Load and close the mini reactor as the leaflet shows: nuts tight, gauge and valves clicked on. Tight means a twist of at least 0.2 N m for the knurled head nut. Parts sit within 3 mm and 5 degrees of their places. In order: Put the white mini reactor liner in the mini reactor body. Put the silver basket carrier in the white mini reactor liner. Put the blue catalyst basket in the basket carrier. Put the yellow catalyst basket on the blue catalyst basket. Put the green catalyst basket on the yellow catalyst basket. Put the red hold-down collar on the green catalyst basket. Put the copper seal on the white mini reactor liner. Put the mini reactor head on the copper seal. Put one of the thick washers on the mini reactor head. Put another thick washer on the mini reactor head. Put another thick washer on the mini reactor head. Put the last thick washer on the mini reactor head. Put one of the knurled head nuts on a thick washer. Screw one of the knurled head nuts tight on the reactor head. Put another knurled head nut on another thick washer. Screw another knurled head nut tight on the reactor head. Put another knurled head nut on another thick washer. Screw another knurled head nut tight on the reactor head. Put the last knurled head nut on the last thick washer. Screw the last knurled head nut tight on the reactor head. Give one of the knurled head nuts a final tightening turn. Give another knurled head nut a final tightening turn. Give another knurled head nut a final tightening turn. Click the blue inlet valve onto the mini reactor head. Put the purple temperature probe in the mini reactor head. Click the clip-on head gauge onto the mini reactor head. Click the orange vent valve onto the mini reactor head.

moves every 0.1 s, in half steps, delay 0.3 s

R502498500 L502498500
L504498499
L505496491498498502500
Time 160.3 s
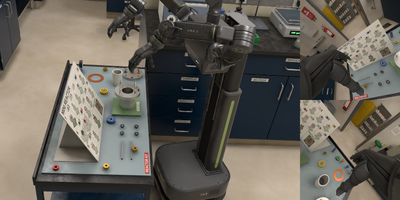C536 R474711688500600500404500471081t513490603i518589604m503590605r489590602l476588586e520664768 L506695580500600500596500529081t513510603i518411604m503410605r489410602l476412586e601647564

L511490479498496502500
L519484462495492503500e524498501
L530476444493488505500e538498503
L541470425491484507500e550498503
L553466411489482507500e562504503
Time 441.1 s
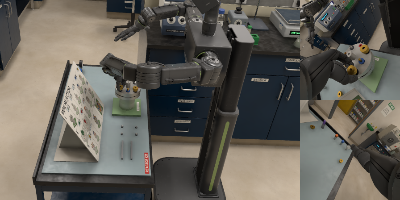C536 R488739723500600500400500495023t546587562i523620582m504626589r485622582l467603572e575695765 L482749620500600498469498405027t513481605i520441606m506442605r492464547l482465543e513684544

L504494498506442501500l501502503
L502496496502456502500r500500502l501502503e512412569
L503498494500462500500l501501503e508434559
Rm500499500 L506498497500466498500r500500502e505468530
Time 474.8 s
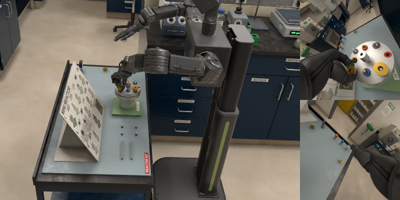C536 R487740723500600500400500495024t546587562i523620582m504626589r485622582l467603572e575695765 L482750621501600498552498415018t511477604i520447605m506445605r491465547l482465543e519667542

L504498496504604500500t500492499i499504499m499505499
L504498498506572497500t499500500i500501500m500501500
Lt499501500i500499500m500499500
L502500498502514500500t498501500i500499500m501498500
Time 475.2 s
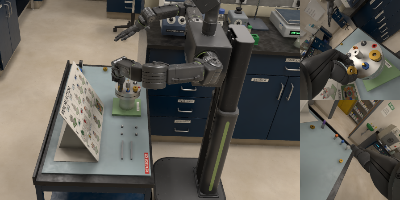C536 R488739723500600500400500495024t546587562i523620582m504626589r485622582l467603572e575695765 L482750621500600498506498400019t512478604i520448605m506446605r491465547l482465543e518682538

Lt498502500i500498500m500498500
Lt499502500i500498500m500497500
Lt500505500i500493500m500495500r500500502l500501503
Rm500499500 Lt501503500r500501503
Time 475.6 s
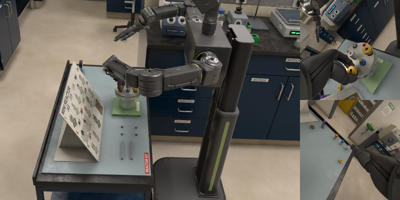C536 R487739723500600500400500495024t546587562i523620582m504626589r485622582l467603572e575695765 L482750621500600500475500403022t512480604i520446606m506444605r491465547l482465543e515689540

Rm500503496 Lt501501500r501502504l501502505
Lr500501505l500500503
Lm499499500l500500502
Rm500503496 Lr500499503l500500501
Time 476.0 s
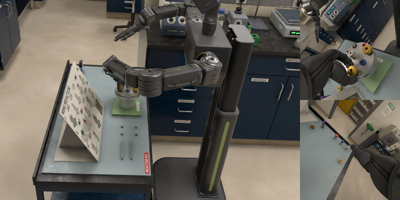C536 R487739723500600500400500495023t546587562i523620582m504625590r485622582l467603572e575695765 L482750621500600500474500403032t512484604i520440606m506440605r491465549l481466545e515689540

Lr500500502l500500501
Rm500499500 L504498500
Rm500503497 Ll500500501
hold
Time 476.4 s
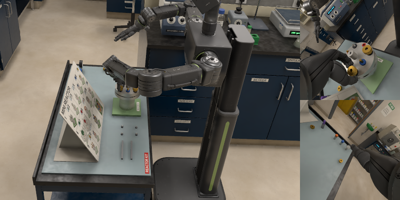C536 R488739723500600500400500495024t546587562i523620582m504626589r485622582l467603572e575695765 L482750621500600500474500403033t512483604i520438606m505438605r492466554l482466548e515689540

hold
Rr500502498 L502500498l501500501
Rt509494504i499496504m500499501r500501498
Rt519473518i499487513m501492508r501480515l500493506
Rt512448532i498477518m501476515r503439517l505466516 Ll500501500
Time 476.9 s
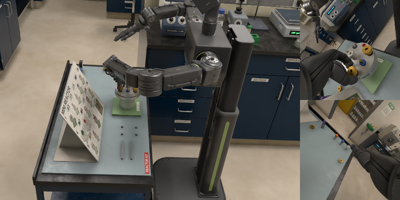C536 R488739723500600500400500495025t546587562i523620582m504628587r485622582l467603572e575695765 L482750621500600500474500403033t512483604i520438606m505438605r492466555l481466549e515689540

Rt483429538i498478516m502471514r506417488l513438501
Rt451428524i498481510m501473508r505438457l514442475
Rt454453510i499490505m501485502l504466465
Rt472475498l505491478
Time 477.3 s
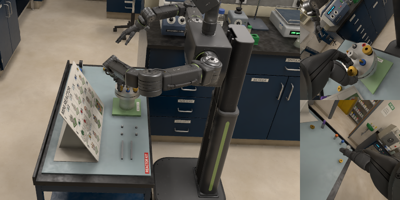C536 R487739723500600500400500495043t563551587i521603597m504611601r487578601l471580586e575695765 L482750621500600500474500403033t512483604i520438606m505438605r492466555l482467550e515689540

Rt490490497m500498500r500500495l503500491
R500500496t496502499i500494501m500497500 L502494498
R492506479t498510501i500488501m500491500 L504478496500498500500
R479514458t499515501i500487501m500488500l501500499 L505458489500494500500e509474491
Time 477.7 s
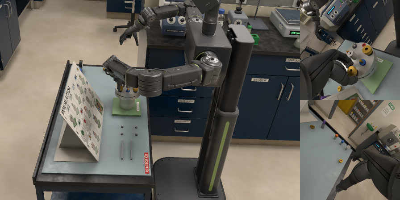C536 R488739723500600500400500495081t515492604i520590604m506590605r491534557l481532553e575695765 L482750621500600500474500403033t512483604i520438606m505438605r492466555l482467550e515689540

R462524432t500514500i500488500m500488500 L507454471500480500500e525464471
R450532411t500512500i500488500m500488500 L510458449500466500500
R440538396t500510500i500489500m500488500 L513470430500454500500
R438542388t500505500i500495500m500489500 L516478422500450500500
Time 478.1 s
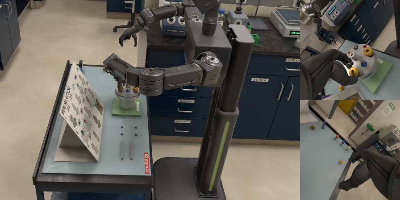C536 R485741720500600500400500495063t512503605i520576606m506580605r491534556l482533550e572695765 L483746620500600500476500403033t512483604i520438606m505438605r492466555l482467550e516688539

R437544386t500504500i500496500m500495500 L515484420500448500500
R437544386t501500500i500498500m499500500 L517486420500448500500
R435544386t500506499i500495499m500498499r500500499l500500499 L517488420500448500500e576490441
R435546386t500499500i500499500m500499500l500500499 L517490420500448498500e579490445
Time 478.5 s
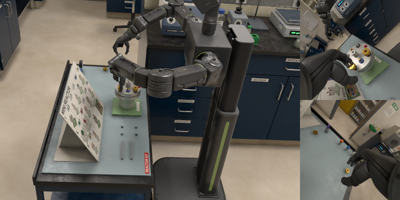C536 R476747704501600500400501495039t513514604i520565606m505565605r491534556l482533550e553695762 L484741610500600500500500400033t512483604i520438606m505438605r492466555l482467550e524683530

R435546386t500505500i500497500m500496500 L517490420500448498500e581492449
R435546386t500499500i500502500m500499500l500500501e391524407 L517490420500448500500
R438548388t500499500e401522402 L517490420500448500500
R436548388m500501500 L517492420500448500500
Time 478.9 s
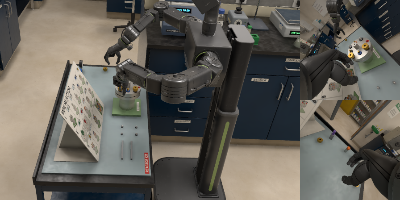C536 R465755686501600500400501495034t513516604i520562605m505564605r491534555l482533550e532697752 L486740597500600500529500404033t512483604i520438606m505438605r492466555l482467550e537681520

R436550390 L518494422500448500500
R438550390l501500500 L516494422500448500500
R438552394 L516494422500448500500
R443554402 L515494420498448500500
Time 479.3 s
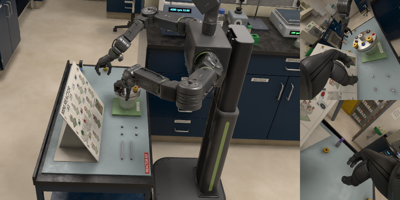C536 R455763668501600501400501495035t513516604i520563605m505563605r491534555l482533550e515701737 L489738584500600500555500417033t512483604i520438606m505438605r492466555l482467550e550681512

R453550419 L518494422498450500500
R465542439e478526426 L518494422498448500500
R480528466e487514453 L518496422500448500500
L516496422500448500500
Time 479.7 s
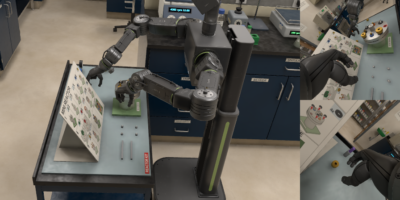C536 R445771651501600501400501495035t513515604i520563605m505563605r491534555l482533550e505707719 L491738571500600500577500436033t512483604i520438606m505438605r492466555l482467550e564687508

L516498422500448498500
L516500422498448498500
L516502422498448500500
L516504424498448500500
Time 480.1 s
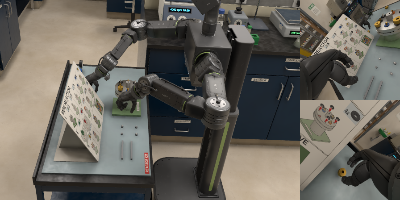C536 R441776645500600501400500495035t513515604i520563605m505563605r491534555l482533550e502710710 L493737558500600501592501461033t512483604i520438606m505438605r492466555l482467550e575694506

L516510428498452500500
L513514438498456500500
L510512459498470500500
L506506479
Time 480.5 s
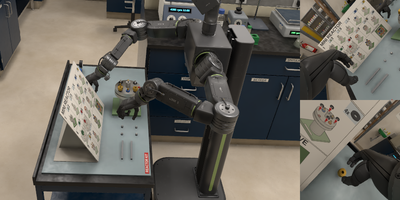C536 R441776645500600500400500495035t513515604i520563605m505563605r491534555l482533550e502710709 L496738545500600501599500488033t512483604i520438606m505438605r492466555l482467550e584699506

R500500502
hold
hold
hold
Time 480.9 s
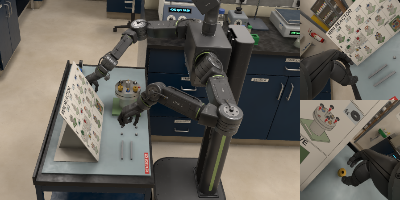C536 R441776645500600500400500495035t513515604i520563605m505563605r491534555l482533550e502710709 L497740538500600500600500505033t512483604i520438606m505438605r492466555l482467550e588701506

L502498502500500500500
hold
R502498504
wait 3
R498510502
R496522502
R496534500498498500500
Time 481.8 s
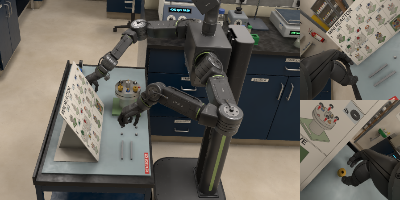C536 R441776645500600500400500495035t513515604i520563605m505563605r491534555l482533550e502710709 L497740538500600500600500505033t512483604i520438606m505438605r492466555l482467550e588701506

R498538500
R500536502
R502528502
R502518502
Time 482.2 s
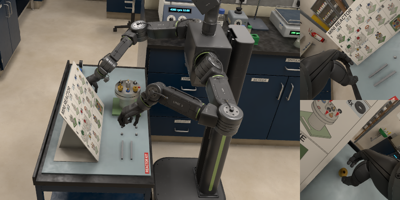C536 R440780645500600500400500495035t513515604i520563605m505563605r491534555l482533550e502712709 L497740538500600500600500505033t512483604i520438606m505438605r492466555l482467550e588701506

R502510502
hold
R502500502t500502500i500498500m500498500
Rt500505500i500496500m500496500
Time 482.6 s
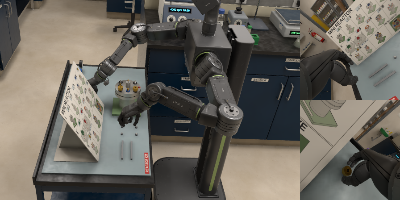C536 R440784645500600500400500494035t513515604i520563605m505563605r491534555l482533550e502715708 L497740538500600500600500505033t512483604i520438606m505438605r492466555l482467550e588701506

Ri500496500m500496500
Rt500504500i500496500m500496500
Rt500503500i500496500m500496500
Rt500503500i500496500m500496500
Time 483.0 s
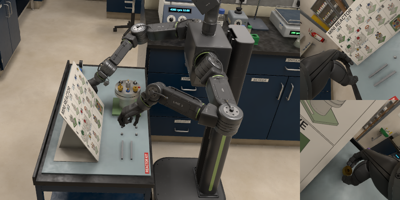C536 R440785645500600500400500494030t513518604i520561605m505561605r491534555l482533550e502715708 L497740538500600500600500505033t512483604i520438606m505438605r492466555l482467550e588701506

Rt500504500i500496500m500496500
Rt500499500i500496500m500496500
Rt500504499i500499500m500499500
Rt501512497i500497499m500497498r500500498l500500498
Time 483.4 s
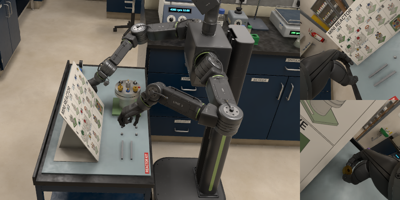C536 R440785645500600500400500494022t513521605i520556605m505556605r491534555l482533550e502715708 L497740538500600500600500505033t512483604i520438606m505438605r492466555l482467550e588701506

Rt502519494i499494498m500494497
Ri499493498m500493497r500500497l501500498
Rt501517495i499491497m500491497l501500498
Rr500500498
Rr500500498l500500498
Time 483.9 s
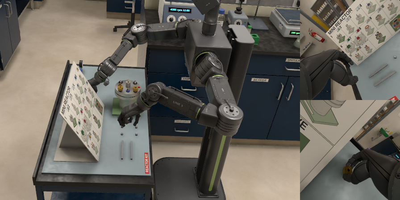C536 R440785645500600500400500494020t513523604i520556605m505556605r491534554l482533549e502715708 L497740538500600500600500505033t512483604i520438606m505438605r492466555l482467550e588701506

Rr500500498l500500498
hold
Rr500501498l500501498
hold
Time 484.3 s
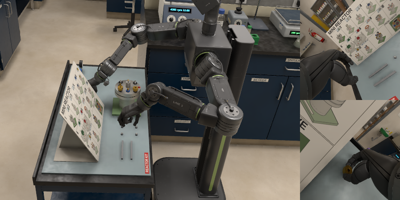C536 R440785645500600500400500494019t513523604i520555605m506555605r492534551l482533547e502715708 L497740538500600500600500505033t512483604i520438606m505438605r492466555l482467550e588701506

hold
Rr500501498l500501499
R508490501500498500500
R516474500500494500500
R534454498500486500500
R554434496500476500500e502458540
R570420494500466500500 Le498506500
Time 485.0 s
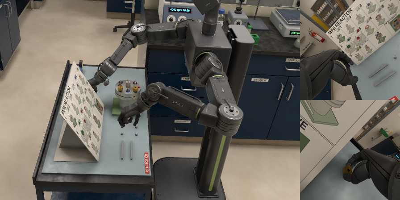C536 R440784645500600500400500494019t513523604i520555605m506555605r492535547l482535544e503715708 L497740538500600500600500505033t512483604i520438606m505438605r492466555l482467550e588701506

R580408491500460500500
R584402491500456500500
R584398491500454500500
R586400493500454498500
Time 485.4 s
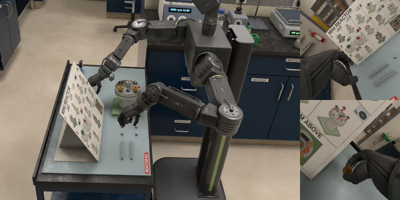C536 R447776644500600500401500483019t513523604i520555605m506555605r492535547l482535543e503710714 L497740538500600500600500505033t512483604i520438606m505438605r492466555l482467550e588701506

R590400492500454498500
R591408490500454498500e518444540
R591418490500456500500e520448534
R587440490502462500500
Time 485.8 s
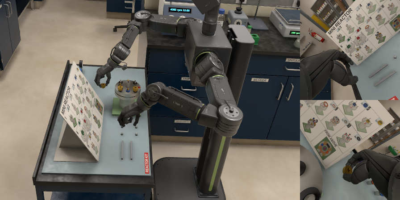C536 R460760642499600500408499460019t513523604i520555605m506555605r492535547l482535543e506701723 L497740538500600500600500505033t512483604i520438606m505438605r492466555l482467550e588702507

R578464492502468498500
R558484494500476498500
R536494498
hold
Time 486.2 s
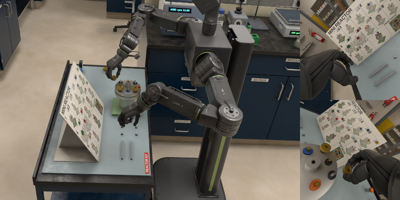C536 R474747641499600500420499440019t513523604i520555605m506555605r492535547l482535543e509693729 L497740538500600500600500505033t512483604i520438606m505438605r492466555l482467550e588703507

hold
hold
hold
R502500500
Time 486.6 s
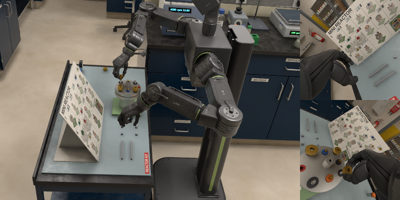C536 R481745640500600500427499432019t513523604i520555605m506555605r492535547l482535543e510692731 L497740538500600500600500505033t512483604i520438606m505438605r492466555l482467550e588703507

R502500498t502517495m499491496r500501500
R502506498
R502514500
R502520502
R502522502
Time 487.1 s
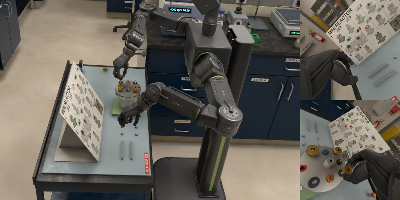C536 R481745639500600500427500432019t513523604i520555605m505555605r492536547l482535543e510692730 L497740538500600500600500505033t512483604i520438606m505438605r492466555l482467550e588703507

hold
R502508502
hold
hold
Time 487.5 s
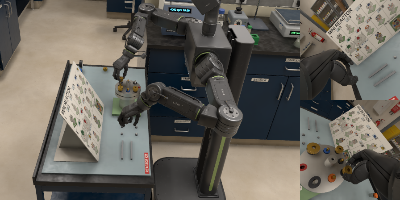C536 R481748639500600500427500432019t514523604i520554605m505555605r492536547l482535543e510694730 L497740538500600500600500505033t512483604i520438606m505438605r492466555l482467550e588703507

R502502502500540500500
R502502502500582498500e471496451
R504502500500616498500e457458416
R504502500500628500500e451410385
R506504497500632502500e461356345
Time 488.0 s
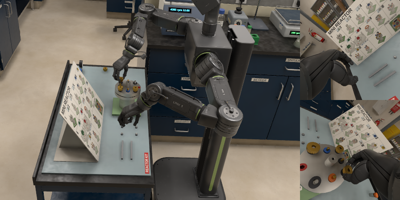C536 R481749639500600500425500434019t514523604i520554605m505555604r492536547l482535543e509694730 L497740538500600500600500505033t512483604i520438606m505438605r492466555l482467550e588703507

R504502500502634502500e481338323
R502502504502636504500e502350315
R502500504504636504500e519384323
R502502504504636502500t505515495i498492498m500488496e527420340
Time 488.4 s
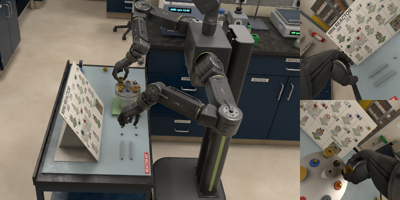C536 R481749639502600499400502493018t511524604i520554605m505556604r492536547l482535543e503683714 L497740538500600500600500505033t512483604i520438606m505438605r492466555l482467550e588702507

R502502504502628502500t503511497i498494499m500491498e529448364
R502498502500594502500t500504499i499498499m500497499
R500496502500548502500t498500500i501500500m500501500
R500496502500480500500t498499500i500501500m500502500e513478491
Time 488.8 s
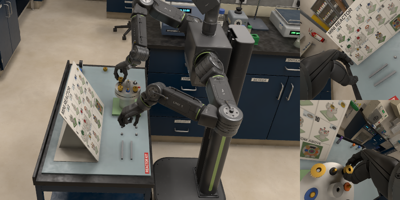C536 R481749639501600500421501562018t513525604i521555605m505556604r492536547l482535543e504663687 L497740538500600500600500505033t512483604i520438606m505438605r492466555l482467550e588702507

R500498502500420500500t499498500i500501500m500502500 L502498504
R502498502500380500500t499498500i500502500m500503500
R504498502500362500500t499498500i500502500e497494599
R504498502500356500500i500502500m500501500e492514628
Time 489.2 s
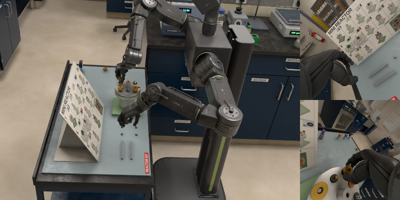C536 R481749639500600500447500585022t513523604i521556605m505558605r492536547l482535543e507658677 L497740538500600500600500505033t512483604i520438606m505438605r492466555l482467550e588702507

R504498502498354500500m500499500e492538652
R504498502498354500500t500498500i500502500m500500501r500500501l500500501e499556661
R504498502498354502500m500501500e509568660
R504496502498354502500m500501500r500500501e518570645
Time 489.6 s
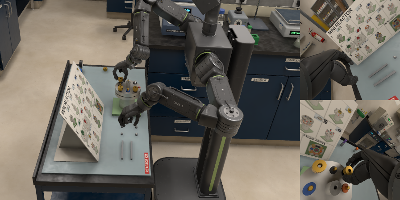C536 R481749639501600500405501532026t512520604i521558605m505560605r492536547l482535543e507656689 L497740538500600500600500505033t512483604i520438606m505438605r492466555l482467550e588702507

R502498504498358502500r500497503l501498503e522552610
R502498504496374502500t501499500r500498504
R500498502496394502500i499501500r500499503l500499502e514488519
R496494500494410503500r500500502l500500501e504510516
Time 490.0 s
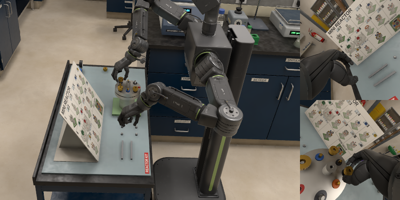C536 R481749639502600501411502454029t512519604i521560605m505561605r492536548l481535544e508664713 L497740538500600500600500505033t512483604i520438606m505438605r492466555l482467550e588702507

R496494496496412502500r500500502l500500501e492576537
R496496500496400500500l501499502e485632548
R501498506498384500500r500500502l500500501
R503498508496370498500l500500502
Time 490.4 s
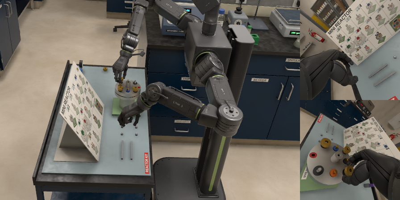C536 R482749639501600502456502410030t513518604i520561605m505561605r492534552l482533547e510666720 L497740538500600500600500505033t512483604i520438606m505438605r492466555l482467550e588703507

R504496504496360498500t499500500i500498500m500497500r500500502
R506496499496354496500i500496500m500496500e459560422
R506496499496362498500i500496500m500496500e459518404
R504498500498402498500i500496500m500496500
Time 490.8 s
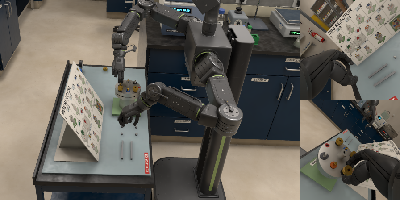C536 R481749639500600503513503401031t513517604i520561605m505561605r492534554l482533549e507685725 L497740538500600500600500505033t512483604i520438606m505438605r492466555l482467550e588702507

Ri500496500m500496500
R502496502500478500500i500496500m500496500
R502498504i500496500m500496500
Ri500496500m500495500
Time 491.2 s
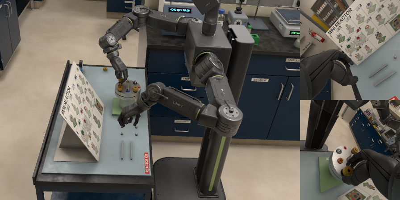C536 R481749639500600500576500435027t512517604i520557605m505556605r492534556l482533550e501692713 L497740538500600500600500505033t512483604i520438606m505438605r492466555l482467550e588703507

Rt501504500i500499500m500499500
Rt501509499i499497499m500497498r500500498l500501499
Rt501515497i499494498m500494497l501500498
R500500504500528502500t501517495i499492497m500492496r500500497l501500498
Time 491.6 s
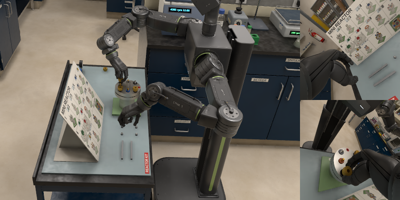C536 R481748639500600500582499442023t512517604i520553606m505552606r492534556l482533550e500691710 L497740538500600500600500505033t512483604i520438606m505438605r492466555l482467550e588703507

R500500504500572502500l501500498e520484554
R501500506500612500500t502517495i499490497m499490496r500500498l500500498
R502500504500634500500r500500498l500500498e541452584
R502500504498638500500t503516496i498489497r500500498l500500498
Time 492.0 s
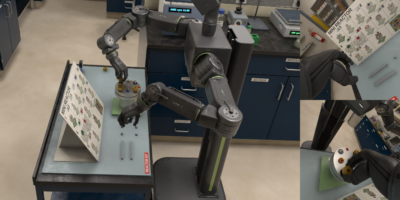C536 R481749639500600500578500437019t512521604i520553605m505552605r492534553l483533548e501691711 L497740538500600500600500505033t512483604i520438606m505438605r492466555l482467550e588703507

R502500502498634500500e536404534
R502500502496622500500t504516496r500500498l500501498
R502500504496606500500
R504500504496588500500e518394458
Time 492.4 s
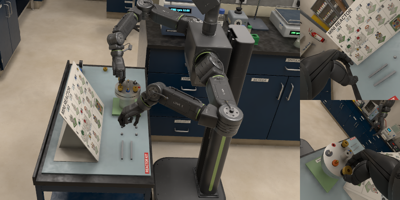C536 R481749639499600502519502402018t511522604i520553605m504552605r492533551l482533546e506685723 L497740538500600500600500505033t512483604i520438606m505438605r492466555l482467550e588702507

R507500505496576498500m500492497r499501499l500501499e508460485
R506500503498580498500
R504500504498600500500
R502498504498622502500m500490496r500501499
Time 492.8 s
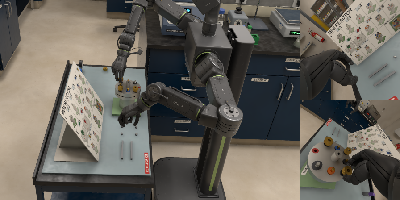C536 R480749639500600502462501408018t512521604i520553605m504551605r492533549l482534544e510666720 L497740538500600500600500505033t512483604i520438606m505438605r492466555l482467550e588702507

R502498502498638504500e463540452
R502498502498646504500e460510412
R504500502498646504500e468466369
R504500502500646504500e486428337
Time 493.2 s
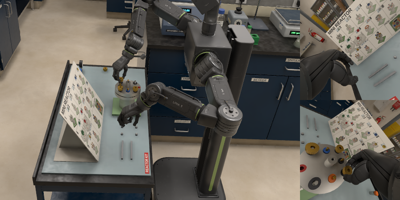C536 R481749639502600501419503441018t511522604i520553606m504552605r491535548l482535543e509669721 L497740538500600500600500505033t512483604i520438606m505438605r492466555l482467550e588702507

R504500502502646504500e506414318
R504500502502646504500e521424321
R502500502502648504500e523454345
R502500502502634502500t503511498i499493498m500494498r500501499
